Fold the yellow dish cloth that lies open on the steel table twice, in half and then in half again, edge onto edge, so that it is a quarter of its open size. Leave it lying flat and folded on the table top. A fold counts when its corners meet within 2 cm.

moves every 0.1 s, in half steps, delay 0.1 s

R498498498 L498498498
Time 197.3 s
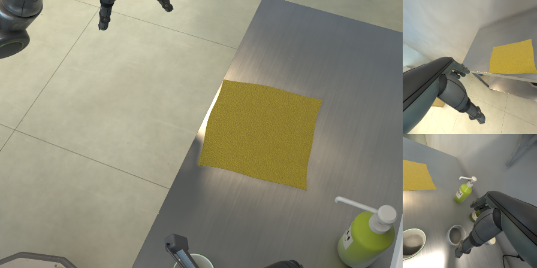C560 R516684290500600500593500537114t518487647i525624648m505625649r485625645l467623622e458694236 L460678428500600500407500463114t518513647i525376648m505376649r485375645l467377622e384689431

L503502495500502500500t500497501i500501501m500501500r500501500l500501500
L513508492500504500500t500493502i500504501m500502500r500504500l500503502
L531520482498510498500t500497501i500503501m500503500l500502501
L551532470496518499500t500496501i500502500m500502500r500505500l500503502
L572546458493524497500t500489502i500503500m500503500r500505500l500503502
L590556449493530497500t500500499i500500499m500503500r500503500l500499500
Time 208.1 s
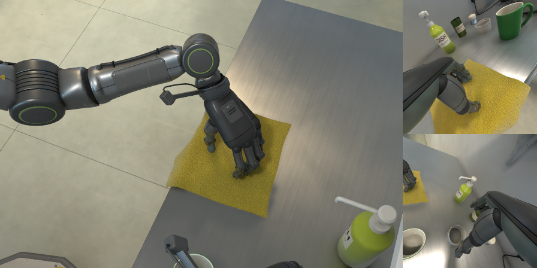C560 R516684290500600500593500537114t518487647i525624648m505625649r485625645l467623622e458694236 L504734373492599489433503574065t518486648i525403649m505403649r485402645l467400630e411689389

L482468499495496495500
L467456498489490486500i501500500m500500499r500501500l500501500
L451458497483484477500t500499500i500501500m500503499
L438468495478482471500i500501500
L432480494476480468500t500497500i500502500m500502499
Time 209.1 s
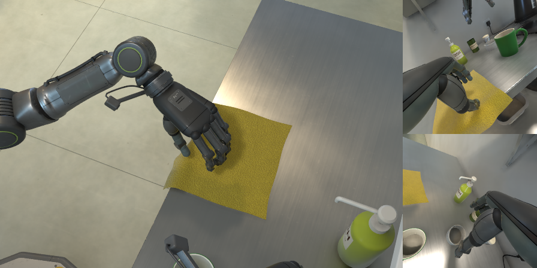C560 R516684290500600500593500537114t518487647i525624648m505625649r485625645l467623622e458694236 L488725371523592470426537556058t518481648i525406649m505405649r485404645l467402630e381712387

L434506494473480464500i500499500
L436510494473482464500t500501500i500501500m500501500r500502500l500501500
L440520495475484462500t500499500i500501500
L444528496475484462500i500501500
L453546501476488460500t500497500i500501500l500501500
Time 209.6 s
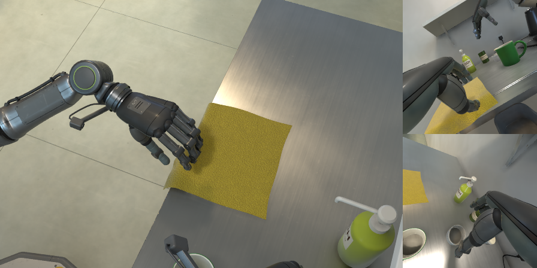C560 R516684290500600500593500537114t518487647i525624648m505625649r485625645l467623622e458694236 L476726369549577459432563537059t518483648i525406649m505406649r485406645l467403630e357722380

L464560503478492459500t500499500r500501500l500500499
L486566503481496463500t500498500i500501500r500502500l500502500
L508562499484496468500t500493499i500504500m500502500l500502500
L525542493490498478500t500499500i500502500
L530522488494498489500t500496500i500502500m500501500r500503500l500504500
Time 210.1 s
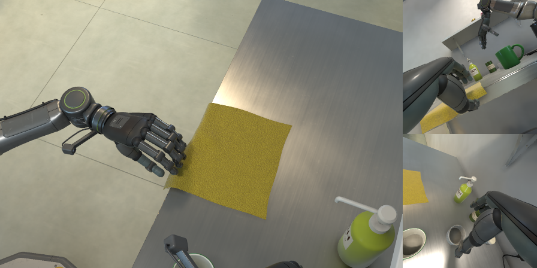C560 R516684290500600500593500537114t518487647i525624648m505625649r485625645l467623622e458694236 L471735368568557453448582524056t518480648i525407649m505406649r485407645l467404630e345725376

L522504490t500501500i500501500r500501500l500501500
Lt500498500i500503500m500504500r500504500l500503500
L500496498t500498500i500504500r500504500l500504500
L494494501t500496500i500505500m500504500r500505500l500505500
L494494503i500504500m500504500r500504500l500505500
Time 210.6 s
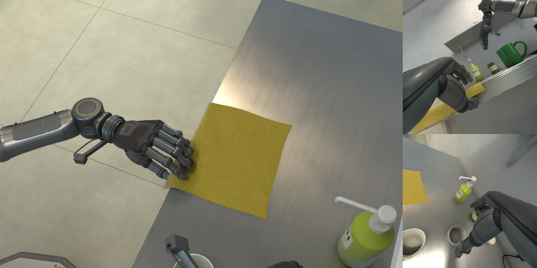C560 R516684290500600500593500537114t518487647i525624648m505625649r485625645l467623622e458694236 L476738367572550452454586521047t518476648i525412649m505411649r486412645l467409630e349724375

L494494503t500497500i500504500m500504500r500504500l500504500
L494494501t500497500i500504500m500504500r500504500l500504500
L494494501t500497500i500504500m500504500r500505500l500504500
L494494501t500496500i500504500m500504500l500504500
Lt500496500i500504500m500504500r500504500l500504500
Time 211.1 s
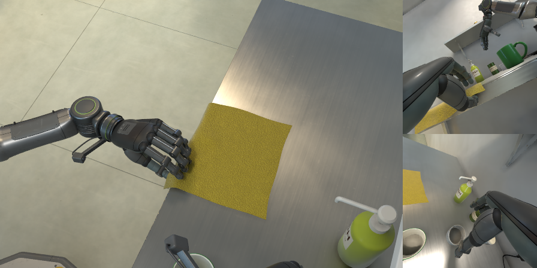C560 R516684290500600500593500537114t518487647i525624648m505625649r485625645l467623622e458694236 L475737367572550452454586521036t518472648i525419649m505417649r486418645l467416630e348724375

L496494501t500496500i500504500m500504500r500504500l500504500
L496494501t500496500i500504500m500504500r500504500l500504500
L496494501t500496500i500504500m500504500r500504500l500504500
L494494501t500496500i500505500m500504500r500504500l500504500
Lt500496500i500504500m500504500r500504500l500504500
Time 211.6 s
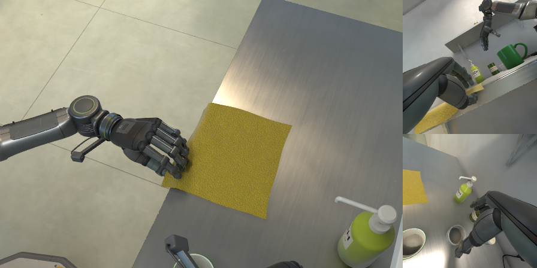C560 R516684290500600500593500537114t518487647i525624648m505625649r485625645l467623622e458694236 L475737367572550452454586521025t518466648i525425649m505423649r486424645l467422630e348724375

L496494501t499496500i500504500m500504500r500504500l500504500
L496494503t499496500i500504500m500504500r500504500l501504500
L496494503t500496500i500504500m500504500r500504500l501504500
L496494501t500496500i500506500m500504500r500505500l500505500
L496494501t500496500i500506500m500504500r500505500l500505500
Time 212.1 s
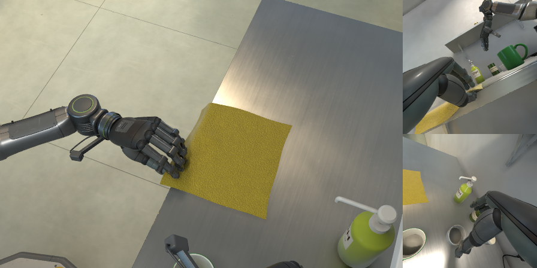C560 R516684290500600500593500537114t518487647i525624648m505625649r485625645l467623622e458694236 L475736367572550452454586521014t518461648i525431649m505428649r486430645l467428630e348724375

L498492500t500496500i500506500m500504500r500505500l500505500
L498492500t500496500i500506499m500505500r500505500l500505500
Lt500495500i500506499m500505500r500505500l500505500
Lt500495500i500505499m500505500r500505500l500505500
Lt500494500m500505500r500504500l500504500
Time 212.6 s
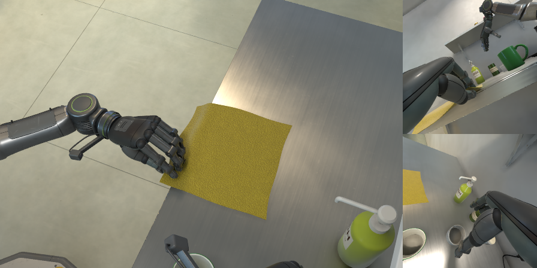C560 R516684290500600500593500537114t518487647i525624648m505625649r485625645l467623622e458694236 L474735367572550452454586521001t518455648i525438650m505436649r486438645l467436630e347724375

Lt500497499m500505500
Lm500506500
Lt501487496i499507498m500504498
Lt502478493i499510496m500504496
Lt502472491i499513495m500505496
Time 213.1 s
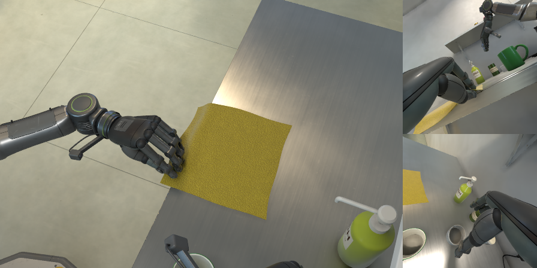C560 R516684290500600500593500537114t518487647i525624648m505625649r485625645l467623622e458694236 L474735367572550452454586521000t518457649i525440650m505440651r486442645l467440630e347724375

Lt502473490
hold
hold
hold
hold
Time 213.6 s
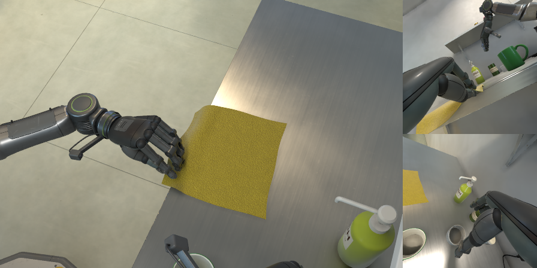C560 R516684290500600500593500537114t518487647i525624648m505625649r485625645l467623622e458694236 L474735367572550452454586521000t519454649i526440650m504441648r486442645l467440630e347724375

L500498500
hold
hold
hold
hold
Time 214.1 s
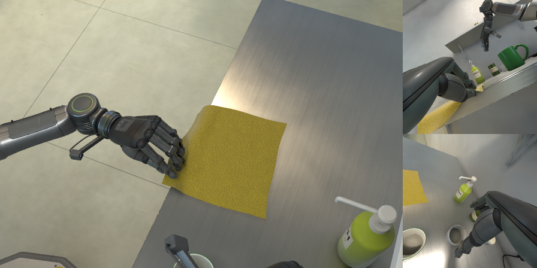C560 R516684290500600500593500537114t518487647i525624648m505625649r485625645l467623622e458694236 L475735367572550452454586521000t519454649i526440650m504441648r486442645l467440630e348724375

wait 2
L504488501503500504500
L513476506506498511500
L528454509512498520500
L541438513517496527500t501480493i498510496m501502499
L555426510522494532500t500483495i498509497
L557424510523494536500t501481494
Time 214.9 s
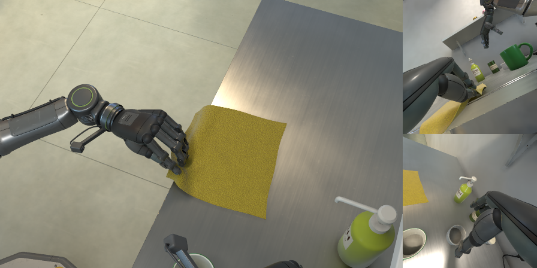C560 R516684290500600500593500537114t518487647i525624648m505625649r485625645l467623622e458694236 L478730369567559455446580525000t519454649i526440650m505441648r486442645l467440630e351724376

L562420505525492538500i498510497
L563420500526492540500t501479493i498511496
L566420494526492540500t501479492i499512495m500504498
L569422489524492542500t501478492i499514495
L569424487526492542500t502477492
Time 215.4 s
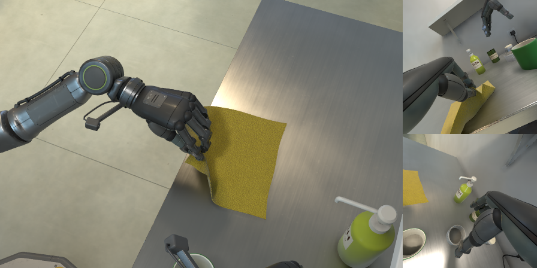C560 R516684290500600500593500537114t518487647i525624648m505625649r485625645l467623622e458694236 L490716370550581469426558534000t518453649i525438650m505440649r486442645l467440630e370718378

L568428483526492542500t501477491i497515494
L563436478526492540500t502476491m501505498
L560446473526492540500i498515494
L550472462526492540500
L540500452526494540500
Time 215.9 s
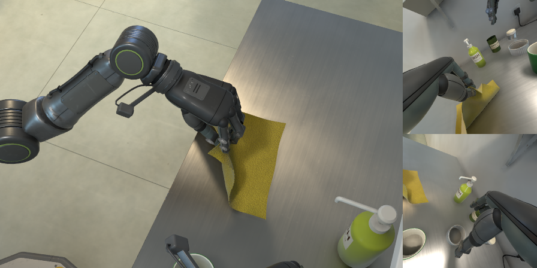C560 R516684290500600500593500537114t518487647i525624648m505625649r485625645l467623622e458694236 L503704367524596486412528538000t518452649i525437650m505440649r486442645l467440630e398704376

L532530445526494540500
L534550443526494540500
L539562448525494538500
L542568451525494536500
L541566460522496532500
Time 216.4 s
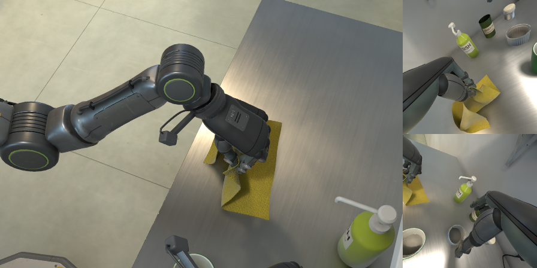C560 R516684289500600500593500537114t518487647i525624648m505625649r485625645l467623622e458694236 L510709357496600504407495536000t519452649i526438650m505440649r486442645l467440630e413690365

L538560464520496529500
L533554469517496523500
L528548474512498518500
L522544478508498513500
L519540482506498509500
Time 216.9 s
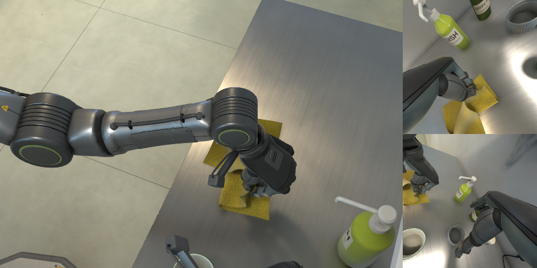C560 R516684289500600500593500537114t518487647i525624648m505625649r485625645l467623622e458694237 L517721351475596516409471531000t519452649i526438650m505440649r486442645l467440630e426674360

L517538485505498507500
L514536487
L510534490502500502500
L503524495
hold
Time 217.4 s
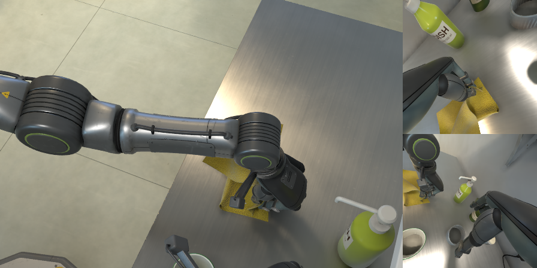C560 R516684289500600500593500537114t518487647i525624648m505625649r485625645l467623622e458694237 L522730347468592521412463528000t519452649i526438650m505440649r486442645l467440630e433659358

L494502501
Lt501481493i498513495m500504498
Lt500487496i498510497m500503499
hold
Lm500502499
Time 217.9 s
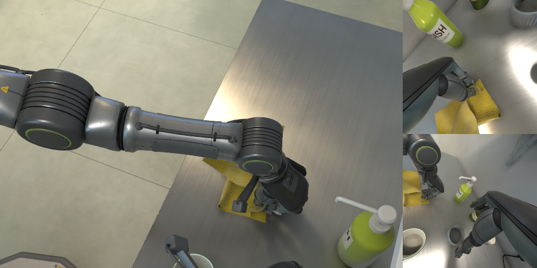C560 R516684290500600500593500537114t518487647i525624648m505625649r485625645l467623622e458694237 L523732346468592521411463528000t518453649i525437650m505440649r486442645l467440630e435655357

hold
L492496501
L494496501495498493500t500492497i499506498m500500499r499497500l500497500
L496496501489496486500t500495498i500504498m500499500l500496500
L496498503482496479500t500501499i500498499m500495501r500492500l501494500
L498500500479496475500t500498499i500501499m500498501r500497500l500496500
L502500500477496474500t500502499i499498498m500495500r500495500l500495500
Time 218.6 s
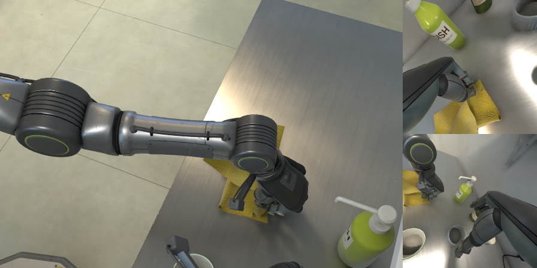C560 R516684289500600500593500537114t518487647i525624648m505625649r485625645l467623622e458694237 L523732346473595516409470529000t518452648i526436650m505438649r485439645l467436630e431665359

L505500495477498474500t500501500i499499499m500498500r500498500l500497500
L510500490479500473500t500505500i499495499m500495500r500495500l500495500
L511500484479504475500t500503500i500497500m500498500r500498500l500498500
L515500481481506477500t500505500i500495500m500495500r500495500l500495500
L516498479482508479500t500502500i501499501m500498500r500498500l500498500
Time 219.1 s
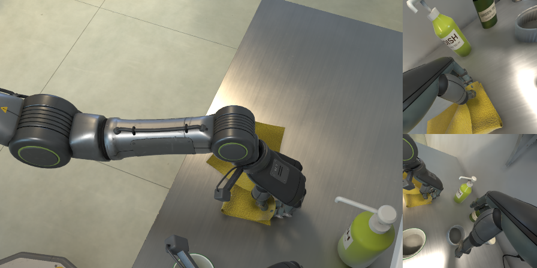C560 R516684289500600500593500537114t518487647i525624648m505625649r485625645l467623622e458694236 L526733344491600501405491531006t518456648i524432649m505432649r485432645l467430630e423678361

L518496476482510481500t500504500i500496501m500495500r500495500l500495500
L518494476483510483500t500502500i500499500m500498500r500498500l500498500
L517492481486508488500t500505500i500495500m500495500r500495500l500495500
L516484487488506492500t500501500i500499500m500499500r500499500l500499500
L515468495489504494500t500504500i500496500m500497500r500496500l500496500
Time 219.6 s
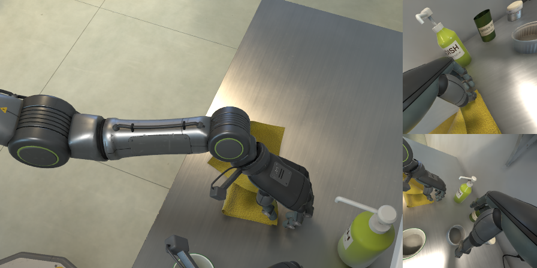C560 R516684289500600500593500537114t518487647i525624648m505625649r485625645l467623622e458694236 L531732338503599489407507537015t518461648i525428649m504428649r485427645l467425630e422680362

L515448505488504492500t500501500i500499500m500499500r500499500l500499500
L513434526488506492500t500505500i500495500m500496500r500495500l500495500
L507430550490506492500t500501500i500499500m500499500r500499500l500499500
L502442575493508493500t500504500i500496500m500496500r500496500l500496500
L497458594495510493500t500501500i500499500m500499500r500499500l500499500
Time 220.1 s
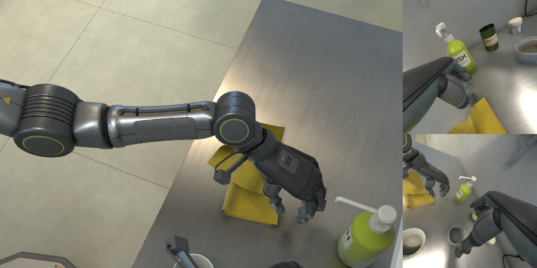C560 R516684289500600500593500537114t518487647i525624648m505625649r485625645l467623622e458694236 L535723340507598482409514540024t517465648i525423649m504423649r485422645l467420630e424677367

L495476603495512495500t500505500i500496500m500495500r500496500l500496500
L495492605495514495500t500501500i500499500m500499500r500499500l500499500
L495510593t501504500i500496500m500496500r500496500l500496500
L494526578497508496500t501506500i500494500m500494500r500494500l500494500
L494532554t500510500i500490500m500491500r500491500l500490500
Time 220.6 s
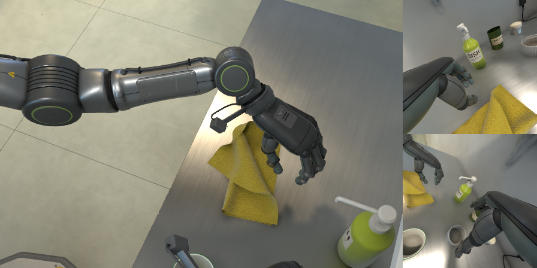C560 R516684290500600500593500537114t518487647i525624648m505625649r485625645l467623622e458694236 L535719359510597478413519546031t517468648i525420649m504420649r485419645l467417630e425674381

L492528536t500511500i500489500m500489500r500489500l500489500
L493516518t500512500i500489500m500489500r500489500l501489500
Li500492500m500492500r500491500
Lr500495500l500496500
hold
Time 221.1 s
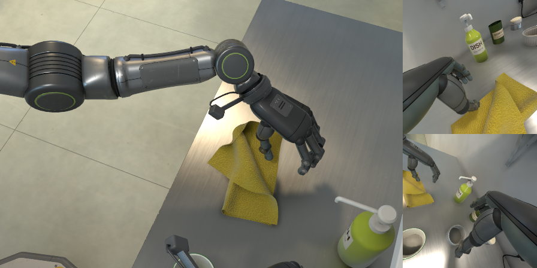C560 R516684289500600500593500537114t518487647i525624648m505625649r485625645l467623622e458694236 L535724367510597477414520547061t518484648i525405649m504405649r485404645l467401630e425672386

hold
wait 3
L494494499
hold
hold
L494496499
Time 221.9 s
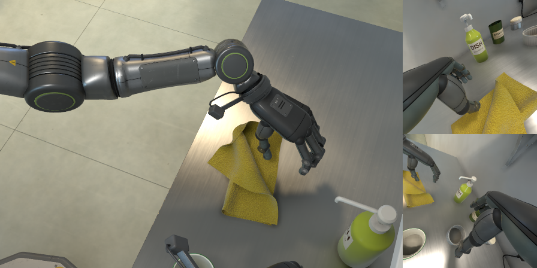C560 R516684290500600500593500537114t518487647i525624648m505625649r485625645l467623622e458694236 L535724367510597477414520547064t518485648i525403649m504403649r485402645l467400630e425673386

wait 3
L499504492504498499500
L501510482508498499500
L506524468514498497500
L509534462518498497500
L508538466518498497500
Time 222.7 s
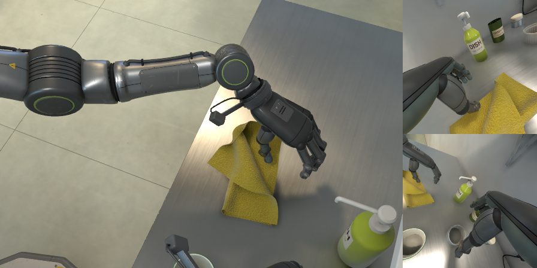C560 R516684290500600500593500537114t518487647i525624648m505625649r485625645l467623622e458694236 L536726365511598481414519547064t518485648i525403649m504403649r485402645l467400630e425673383

L502534479
L496522491508498499500
hold
hold
hold
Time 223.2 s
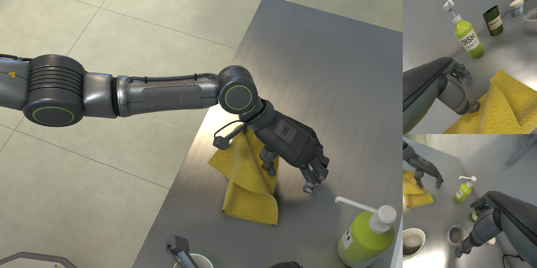C560 R516684289500600500593500537114t518487647i525624648m505625649r485625645l467623622e458694236 L537732361512599489413516548064t518485648i525403649m504403649r485402645l467400630e426673378

Lt500501500
hold
Lt500502500
hold
L492498501
L486500501
L474500501
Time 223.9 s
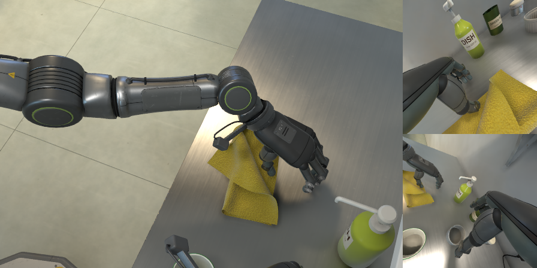C560 R516684289500600500593500537114t518487647i525624648m505625649r485625645l467623622e458694236 L537732361512599489413515547064t518485648i525403649m504403649r485402645l467400630e426673378

L462500501
L449500501
L445500500t500502501
L447500500
L457502500
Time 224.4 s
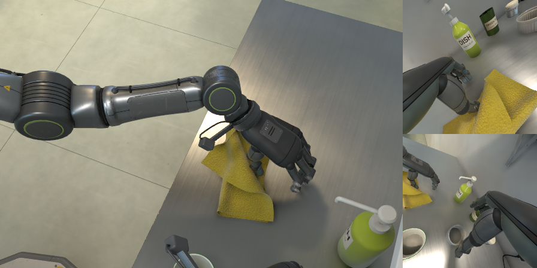C560 R516684290500600500593500537114t518487647i525624648m505625649r485625645l467623622e458694236 L530732361512599490413516547065t518485648i525403649m504403649r485402645l467400630e419683377

L472502501t500502500
L484504501
hold
Lt501503500
L494502501
hold
L494502501
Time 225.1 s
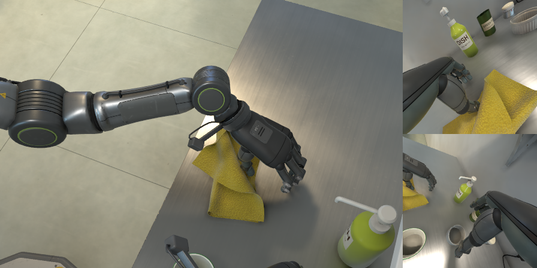C560 R516684289500600500593500537114t518487647i525624648m505625649r485625645l467623622e458694236 L526732361512599490413515548065t518486648i525403649m504403649r485402645l467400630e415688376

L488502500
L479502498
L464502494
L451502491
L441504491t501502499
L439504489
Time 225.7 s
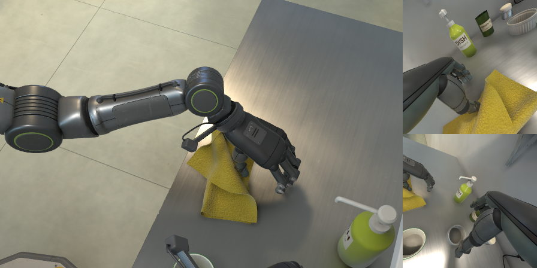C560 R516684290500600500593500537114t518487647i525624648m505625649r485625645l467623622e458694236 L522732360512599490413516548065t518486648i525403649m504403649r485402645l467400630e411692375

L448504491
L460502493
L475502497
Lt501502501
hold
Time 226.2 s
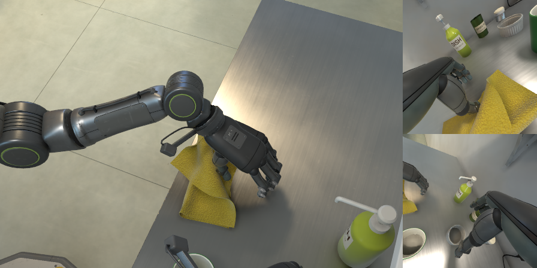C560 R516684289500600500593500537114t518487647i525624648m505625649r485625645l467623622e458694236 L513733358512599490413516548065t518486647i525403649m504403649r485402645l467400630e403699371

hold
hold
L501502504
L505502507
L512502510
L516504511
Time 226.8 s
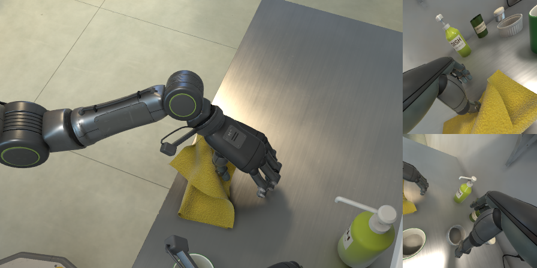C560 R516684289500600500593500537114t518487647i525624648m505625649r485625645l467623622e458694236 L513732359512599490413515548066t520487648i525403649m504403649r485402645l467400630e404699371

L514504512t498500500
L510504508
Lt497499500
hold
hold
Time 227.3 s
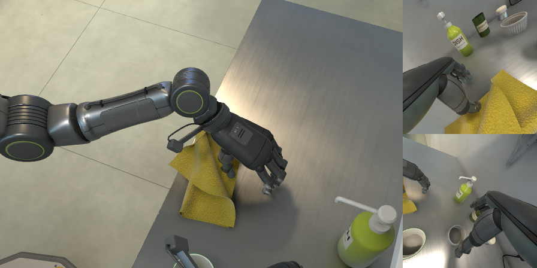C560 R516684289500600500593500537114t518487647i525624648m505625649r485625645l467623622e458694236 L516732360511599490413515548066t518487648i525403649m504403649r485402645l467400630e406697374

Lt498499500
L496498503
L496488503t498499500
L495470507498500498500
L490446512497498494500
L475432519494494489500t501499500r500501500
L449436530490486481500
L423454537485480474500i500501500l500501500
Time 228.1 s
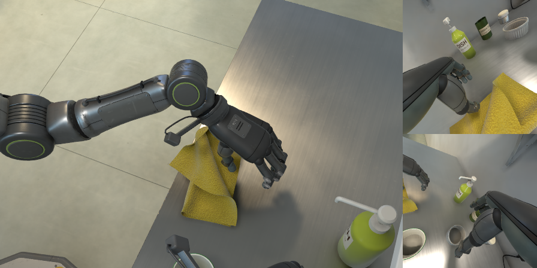C560 R517684290500600500593500537114t518487647i525624648m505625649r485625645l467623622e458694236 L516726362514598488413518546065t517486648i525403649m504403649r485402645l467400630e405698375

L408474542482476469500
L402488541482476467500r500501500
L399496539481476465500t501495500i500502500m500502500
L401502537481476465500t501498500r500502500l500501500
L401508537481474465500t501496500i500503500
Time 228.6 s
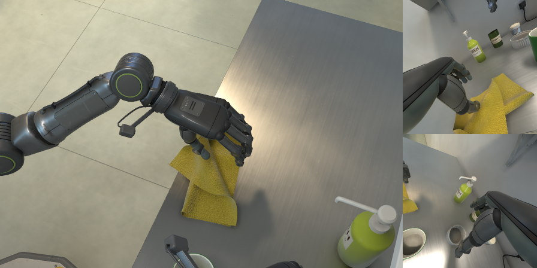C560 R516684290500600500593500537114t518487647i525624648m505625649r485625645l467623622e458694236 L502720368534593482413538532064t517485648i525404649m504403649r485403645l467401630e383713373

L405512534481476465500t500501500i500501500
L407520534481478463500t499500500m500501500l500501500
L412526531482480461500t499500500r500501500
L420536527484482460500m500501500
L431544523487486462500t500499500i500501500m500502500r500502500
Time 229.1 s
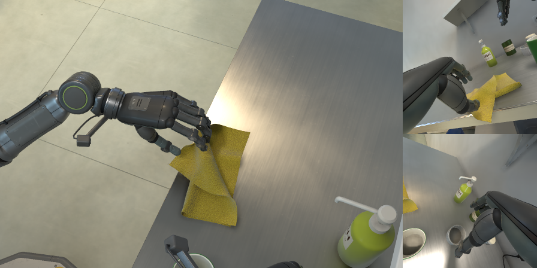C560 R516684289500600500593500537114t518487647i525624648m505625649r485625645l467623622e458694236 L483722375561576479424564510059t518482648i525406649m504406649r485405645l467403630e355723367

L450550517492490467500t501496500i500503500m500501500l500501500
L468554512494494471500t501500500i500501500l501500500
L479554506497496474500t501500500l500501500
L490554502498498476500t500501500i500501500m500501500r500501500l500502500
L511552492500498476500t500499500i500501500m500502500
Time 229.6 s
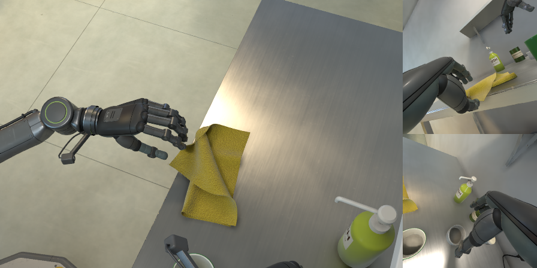C560 R516684290500600500593500537114t518487647i525624648m505625649r485625645l467623622e458694236 L474730378578558479440580501056t518481648i525408649m504407649r485407645l467403630e339726363

L528544487500498480500t499500500m501500500r500502500l500500499
L536528483499498486500t500495500i500502500m500501500r500501500l500501500
L532512486t500499500i500501500l501500500
Ll500501500
hold
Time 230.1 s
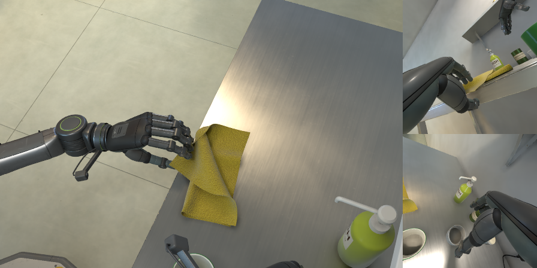C560 R516684290500600500593500537114t518487647i525624648m505625649r485625645l467623622e458694236 L479738376585548480451587500052t518478648i525410649m505408649r485408645l467405630e343725362

hold
hold
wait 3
L500498500
L500500502
hold
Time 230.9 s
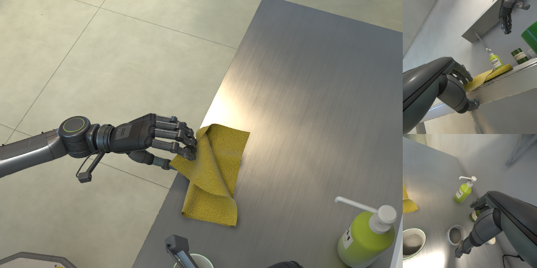C560 R516684290500600500593500537114t518487647i525624648m505625649r485625645l467623622e458694236 L480738375585548480451587500053t518479648i525410649m505409649r485408645l467406630e344725362

L500500502
hold
hold
hold
L496496501t500498500i500502500m500503500r500503500l500503500
Lt500496500i500503500m500501500r500506500l500506500
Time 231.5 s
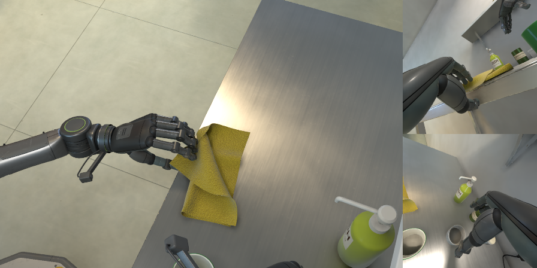C560 R516684290500600500593500537114t518487647i525624648m505625649r485625645l467623622e458694236 L480738376585548480451587500053t518479648i525410649m505409649r485408645l467406630e344725362

L494494501t500499500i500502500m500501500r500502500l500502500
L494494501t500497500i500504500m500503500r500503500l500503500
L494494499t500496500i500505500m500505500r500503500l500503500
L494494499i500506500m500505500r500506500l500505500
L494494499t500496500i500505500m500505500l500505500
